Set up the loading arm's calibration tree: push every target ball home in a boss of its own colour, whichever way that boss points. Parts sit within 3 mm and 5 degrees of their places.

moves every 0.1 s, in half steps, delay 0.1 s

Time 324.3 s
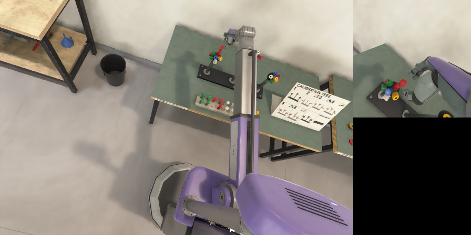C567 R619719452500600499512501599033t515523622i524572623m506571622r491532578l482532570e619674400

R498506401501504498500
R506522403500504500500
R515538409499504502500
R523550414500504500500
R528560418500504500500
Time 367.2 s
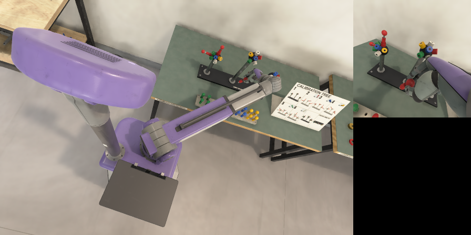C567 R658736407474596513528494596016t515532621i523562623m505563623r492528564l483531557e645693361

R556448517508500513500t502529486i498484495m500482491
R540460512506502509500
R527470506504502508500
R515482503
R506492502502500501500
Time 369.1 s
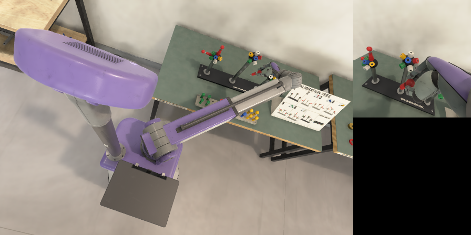C567 R672723411463591519529491595016t515531621i524562623m506563623r492528564l483531557e663685364

R494498501 B500497500
R492498502 B500497500
R490498501 B500496500
R489498502 B500496500
R489498502 B500495500
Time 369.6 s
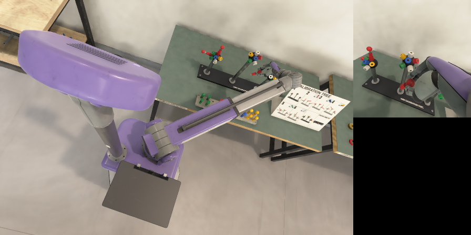C567 R672723412463591519529491595016t515531621i524562623m506563623r492528564l483531557e663685363

R489498502 B500495500
R490498501 B500495500
R487496501 B500495500
R486496503 B500494500
R486498503 B500494500
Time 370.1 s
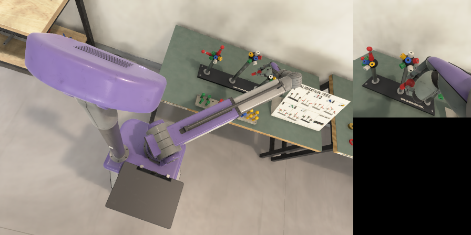C567 R672723412463591519529491595016t515531621i524562623m506563623r492528564l483531557e663685363

R488500504 B500494500
R486498503t501529487 B500493500
R485498505 B500493500
R483498503 B500493500
R481498504 B500492500
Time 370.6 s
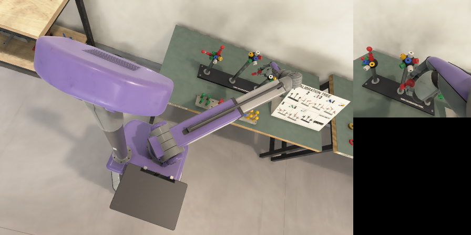C567 R672723412463591520529491595016t514531622i523562623m506563623r492528564l483531557e663685363

R483498503 B500492500
R483498503t505529486i498488496m499481490 B500492500
R482498505 B501491500
R480498506 B501491500
R482498505 B500491500
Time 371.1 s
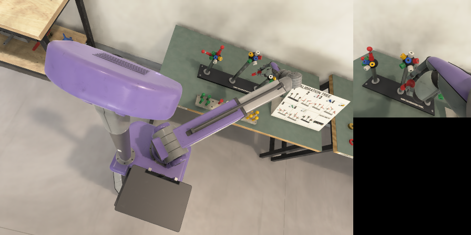C567 R672723412464591520529491595015t513531622i523560622m504563623r492528564l483531557e663685363

R478498505 B500491500
R478498505 B500490500
R480498506 B500490500
R480498506 B500490500
R478498507 B500489500
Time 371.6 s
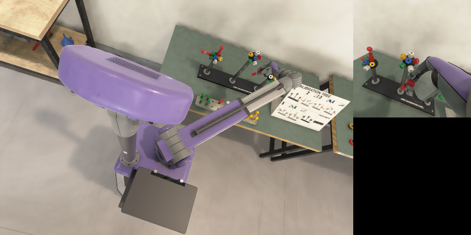C567 R672723412463591519529491595015t514532621i523560622m503563622r492528564l483531557e663685362

R477498506 B500489500
R478498505 B500489500
R475498505 B500489500
R477498506 B500488500
R476498508 B500488500
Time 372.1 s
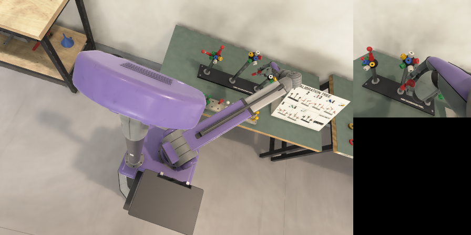C567 R672723412464591519530491595015t514532621i523560622m503563622r492528564l483531557e664685361

R474498507 B500488500
R474498507 B500488500
R474498507 B500488500
R474498507 B500487500
R473498508t502529487i498487496m502481491 B500487500
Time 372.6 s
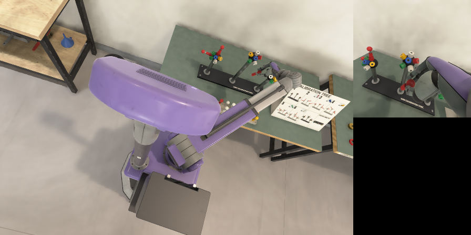C567 R671723412464591519529491595015t514532621i523560622m503563622r492528564l483531557e664685361

R473498508 B500486500
R471498507 B501486500
R472498506 B501486500
R471498507t505530486 B500486500
R471498507 B500486500
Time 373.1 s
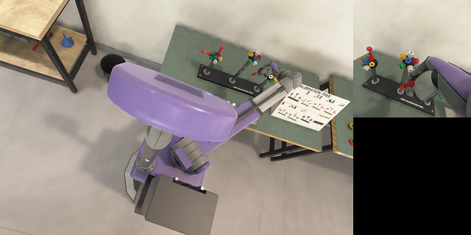C567 R672723412463591519529491595016t511531622i524559622m508564623r492528564l483531557e665685360

R471498507 B500486500
R470498509t507530486 B500486500
R469498511 B500485500
R469498511 B500485500
R470498509t508531486m497480490 B500485500
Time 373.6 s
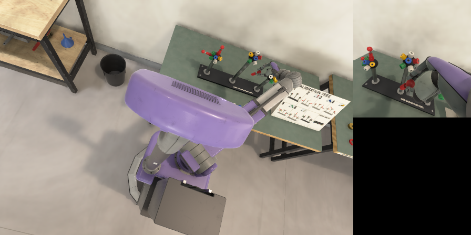C567 R671723412464591519529491595016t512531622i524559622m508564623r492528564l483531557e665685359

R468498508 B500485500
R468498508 B500484500
R468498508 B500484500
R468500508 B500484500
R466500508 B501484500
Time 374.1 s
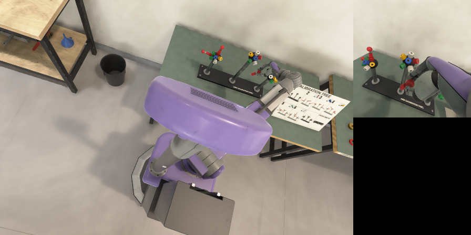C567 R671723412464591520530491595016t515531622i524560622m508563623r492528564l483531557e666686358

R467498510 B501484500
R467498510 B500484500
R467498510 B500484500
R466498508 B500483500
R466498511 B500483500
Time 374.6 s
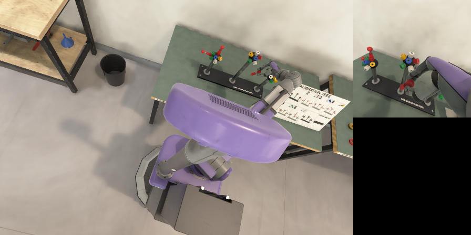C567 R671723412464591519529491595016t515531622i524560622m508563623r492528564l483531557e667686358

R466498508 B500483500
R466498508 B500483500
R466498508502500501500t507531485i497488496 B500483500
R466498511 B500483500
R465498510 B500483500
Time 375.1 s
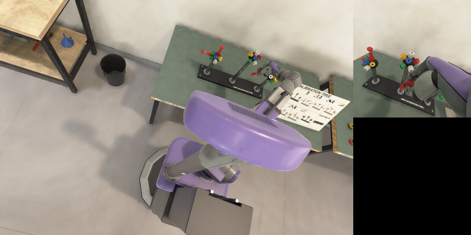C567 R671723412463591520529491595016t515530622i524560622m508563623r492528564l483531557e668686356

R465498510 B500483500
R466498508t502531485 B501483500
R466498508 B501482500
R466500511 B500482500
R465498510t500531485 B500483500
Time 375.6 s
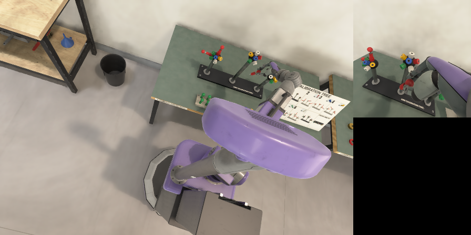C567 R671723412463591520530491595016t520530622i524561622m508562622r492528564l483531557e669686355

R462498511 B500483500
R465498510 B500482500
R466498508 B500482500
R466498508 B500482500
R465498510t499531485 B500482500
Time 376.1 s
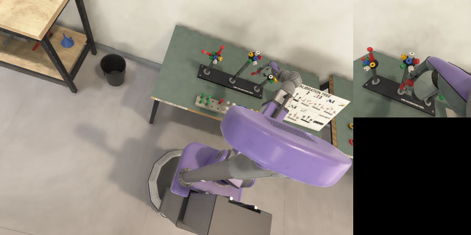C567 R671723412463591520530491595016t519530622i524561622m508562622r492528564l483531557e670686354

R465498510 B500482500
R465498510 B500482500
R465498510 B500482500
R465498510t500531486i498488497m497482491 B501482500
R465500510 B501482500
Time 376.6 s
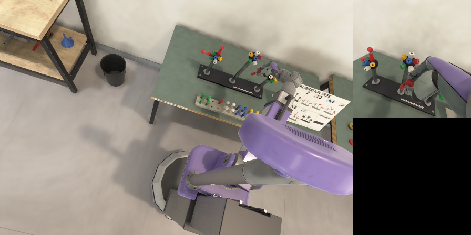C567 R671723412463591520530491595016t518530622i524561622m508562622r492528564l483531557e672686353

R463500512 B500482500
R465498510 B500482500
R466496508 B500482500
R465498510 B500482500
R465498510 B500482500
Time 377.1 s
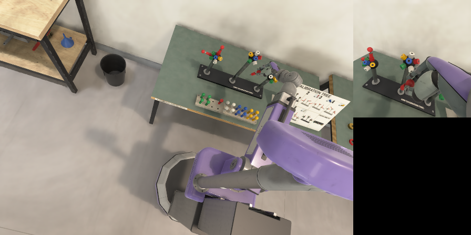C567 R671723412463591520529491595015t516531622i524560622m505562622r492528564l483531557e673686353

R465498510t500531485m500483491 B500482500
R467498510 B500483500
R463498509 B500482500
R465500510 B500482500
R466498508 B500482500
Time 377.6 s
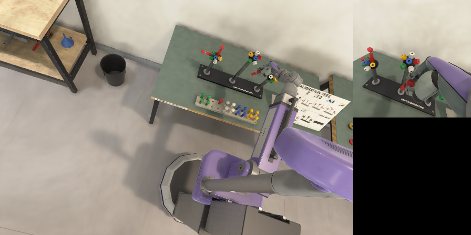C567 R671723412463591520529491595015t514531622i524559622m504563622r492528564l483531557e675686352

R466498508 B500483500
R465498510 B501483500
R466500511 B501482500
R466498511 B500482500
R468498508 B500483500
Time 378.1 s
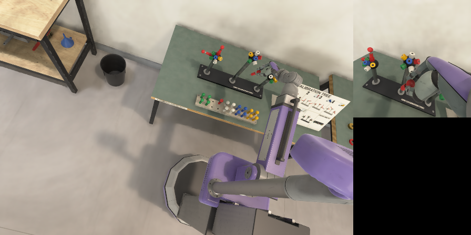C567 R671723412463591520529491595015t514531622i524559622m504563622r492528564l483531557e677687352

R466498508 B500483500
R467498510 B500483500
R468498508 B500483500
R467498510 B500483500
R466498508t504530486m501481490 B500483500
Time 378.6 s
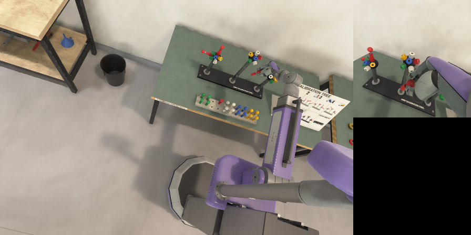C567 R671723412463591520530491595015t514531622i524559622m504563623r492528564l483531557e679687351

R468498508 B500484500
R468498508 B500484500
R468498508 B500484500
R470498509 B501484500
R470498509 B501484500
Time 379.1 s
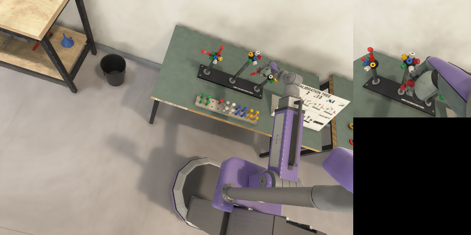C567 R670723412463591520529491595015t514531622i525559622m507564623r492528564l483531557e680687350

R470498509 B500484500
R468496508 B500484500
R471496507 B500484500
R470498509 B500484500
R471498507 B500485500
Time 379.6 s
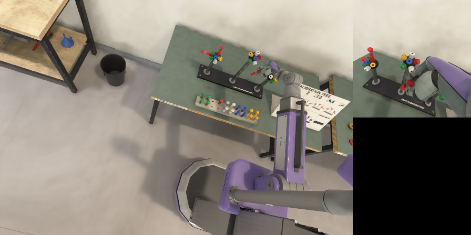C567 R671723412463591520529491595015t514531622i525559622m507564623r492528564l483531557e682686350

R471498507t505530486i497490497 B500486500
R471498507 B500485500
R471498507 B500485500
R474498507 B500485500
R474498507 B500486500
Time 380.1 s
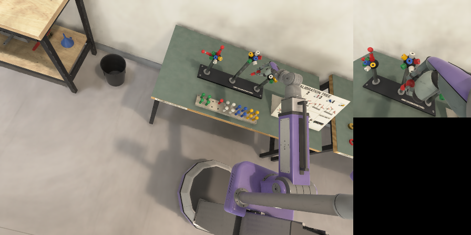C567 R670723412463591520529491595015t514531622i524559622m507564623r492528564l483531557e683686350

R474498507 B500486500
R471498507t506531485 B501486500
R474498507 B501487500
R476498508 B500487500
R477496506 B500487500
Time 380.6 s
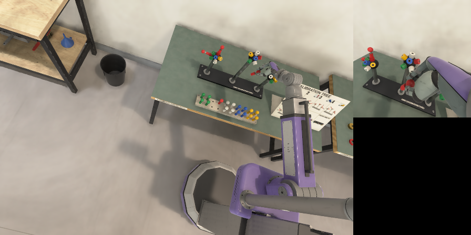C567 R670723412463591520529491595015t515531622i524559622m507563622r492528564l483531557e684686350

R478496505 B500487500
R477498506 B500487500
R475498505 B500487500
R477498506 B500488500
R478498507 B500488500
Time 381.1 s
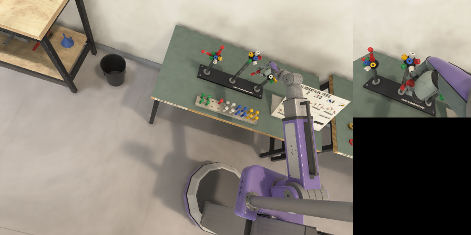C567 R670723412463591520529491595015t515531622i524559622m507563622r492528564l483531557e686686350

R480498506 B500488500
R481498504 B500489500
R478498505 B500489500
R478498505 B500489500
R482496505 B500489500
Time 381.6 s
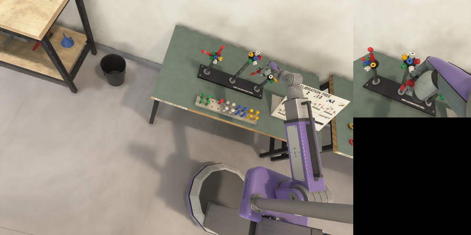C567 R670723412463591520529491595015t515531622i524559622m507563622r492528564l483531557e687686350

R482498505 B500490500
R482498505 B500490500
R481498504 B500490500
R483496503 B500491500
R483498503 B500491500
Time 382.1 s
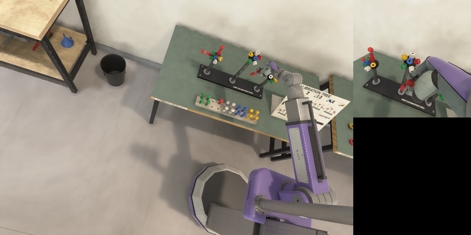C567 R670723412463591520529491595015t515531622i524559622m507563622r492528564l483531557e688686350

R483498503 B500491500
R486498503 B500491500
R485498505 B501492500
R485498505 B501492500
R483498503 B500492500
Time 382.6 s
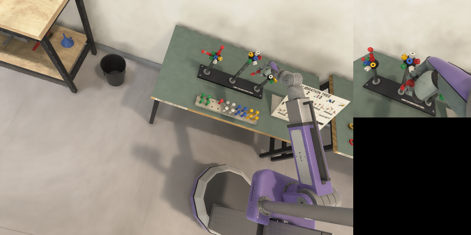C567 R670723412463591520529491595015t515531622i524559622m507563622r492528564l483531557e688686350

R487496501 B500492500
R487496501 B500493500
R489498502 B500494500
R489498502 B500494500
R489498502 B500494500
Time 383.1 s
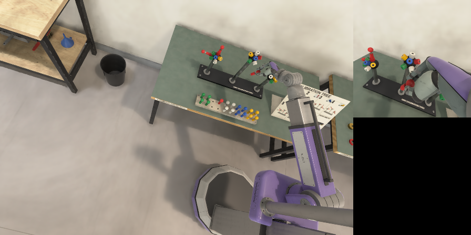C567 R670723412463591520529491595015t515531622i524559622m507563622r492528564l483531557e689686351

R489498502 B500494500
R490498501 B500494500
R493498500 B500495500
R494498501 B500495500
R492498502 B500495500
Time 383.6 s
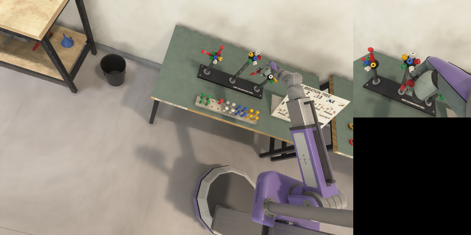C567 R670723412463591520529491595015t515531622i524559622m507563622r492528564l483531557e689686351

R492496502 B500496500
R493496500 B500496500
R493498500 B500496500
R498498499 B500497500
R497498501 B500498500
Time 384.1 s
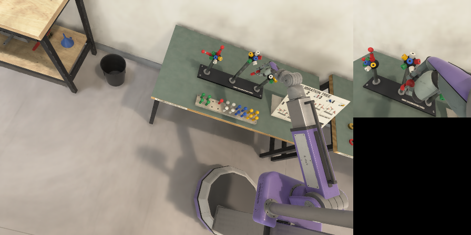C567 R670723412463591520529491595015t515531622i524559622m507563622r492528564l483531557e690686351

R496498499 B500497500
R496498499
B500498500
R498498499
R501496498 B500499500
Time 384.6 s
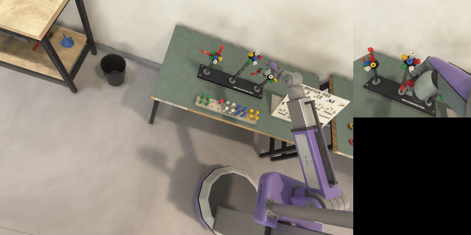C567 R670723412463591520529491595015t515531622i524559622m507563622r492528564l483531557e690686351

R498496499
hold
hold
hold
R511494502502500504500
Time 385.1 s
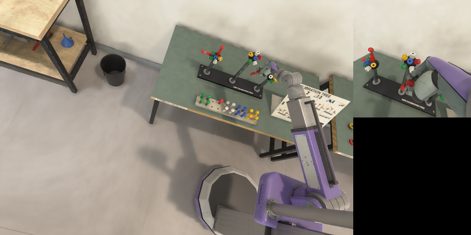C567 R670723412463591520529491595015t515531622i524559622m507563622r492528564l483531557e690686351

R520488506503500509500
R534482510507500514500
R543476514508500520500
R556472520512502525500
R564468526513502530500
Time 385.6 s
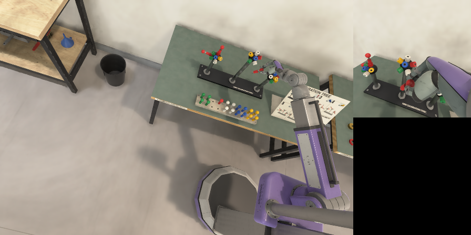C567 R675720415455586524530490595015t515531622i524559622m507563622r492528564l483531557e698686351

R571466527514500533500
R572464528516500534500
R568466528517502533500
R558474529515502532500
R538486533511502527500
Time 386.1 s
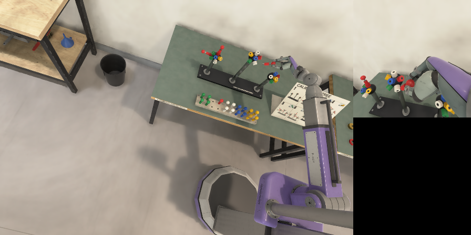C567 R691711423433567534534487593015t516531622i524559622m507563622r492528564l483531557e718688354

R520500532510500521500
R499508523507500512500
R490510512
R491506503
R498502499
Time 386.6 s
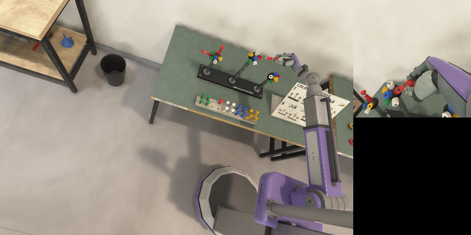C567 R695711430424553538536486592015t516531622i524559622m507563622r492528564l483531557e724693360

hold
hold
hold
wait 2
R503494495
hold
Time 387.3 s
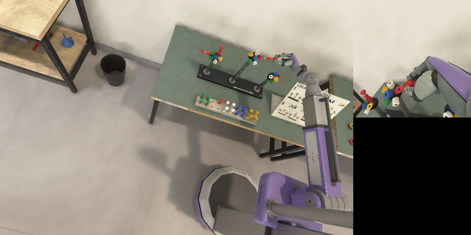C567 R694711430424553538536486592015t516531622i524559622m507563622r492528564l483531557e724694360

hold
hold
R497502501501500503500
R492504504
R491506506499498502500
R491506506
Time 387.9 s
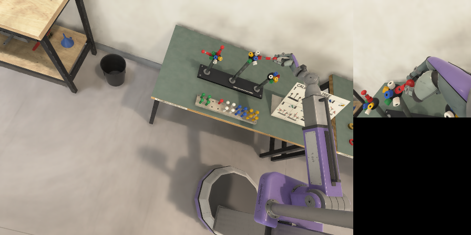C567 R694712431424553538537486592015t516531622i524559622m507563622r492528564l483531557e723695360

R492506504
R491506503
R493504503
R493504503
hold
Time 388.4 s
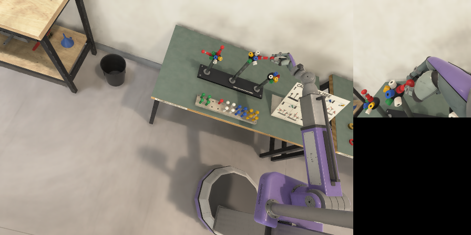C567 R691714433423553537536487592015t516531622i524559622m507563622r492528564l483531557e721696363

hold
hold
R499498497t503531485i497490497
R496500499
R494502501
R497502501
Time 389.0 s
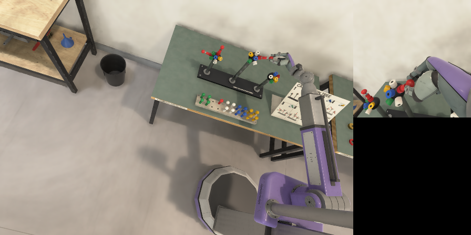C567 R690715433424553537536487592015t516531622i524560622m507563622r492528564l483531557e720697363

R497502501
R497500501
R496502499
R494502501
hold
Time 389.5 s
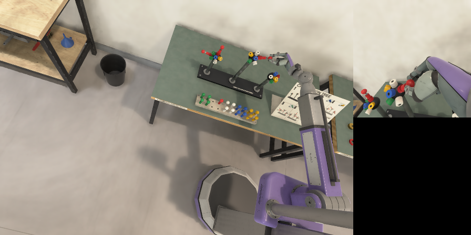C567 R689715433424553537536487592015t516531622i523560622m507563622r492528564l483531557e720698364

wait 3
R497500501t502531485m499482492
R501498498
R504496498
R504494498
R504494498
hold
hold
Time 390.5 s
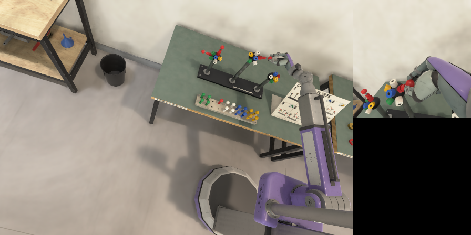C567 R689715433424553537536487592016t516531622i523560622m508563622r492528564l483531557e720697363

Rt500517494i499495499m498490496r500500499
Rt500501500i500501500m500501500r500500501l500500501
Rt500499500r499500500l499500500
Ri500501500m501501500r500500499l500500499
Rt500501499i500501500m501501500r500500499l501500500
Rt500500499i500502500m500501500l501500500
Rt500496499i500506500m500505500r500500501l500500501
Rt500493499i500512501m499508500r500500505l500499505
